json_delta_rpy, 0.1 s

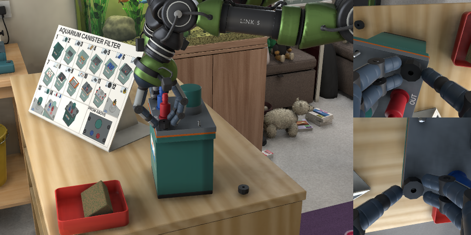R 727 -94 209, 2 14 -99, -30 95 13, 23, tips 0 -20 144, 12 20 146, -12 20 145. L 714 81 210, -11 -8 -99, 98 18 -13, 23, tips 0 20 144, 12 -21 146, -12 -19 145. Base. Camera 736 1124 672, -4 -91 -40, -100 6 -2

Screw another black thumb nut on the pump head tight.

{"right": {"position": {"x": 0.9, "y": 0.5, "z": 1.2}, "rotation": {"roll": 0.0, "pitch": -0.3, "yaw": 9.6}, "grip": 0.27}, "left": {"position": {"x": 0.3, "y": 0.2, "z": 0.6}, "rotation": {"roll": -0.1, "pitch": -0.1, "yaw": 9.9}, "grip": 0.28, "thumb": {"thumb_x": 0.0, "thumb_y": 1.5, "thumb_z": 0.7}, "middle": {"middle_x": 0.0, "middle_y": -1.0, "middle_z": 0.5}}}
